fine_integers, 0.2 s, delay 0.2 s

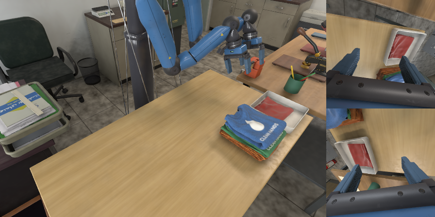R 455 32 171, 41 -5 -91, -85 33 -41, 94. L 496 148 173, 36 -21 -91, 88 -26 41, 94. Base. Camera 530 -877 650, -36 65 -66, 87 49 0
45493,3155,17090,-16027,22912,-4111,9367,49562,14835,17324,22165,16141,2439,9359,0,0,0

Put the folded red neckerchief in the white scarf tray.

done
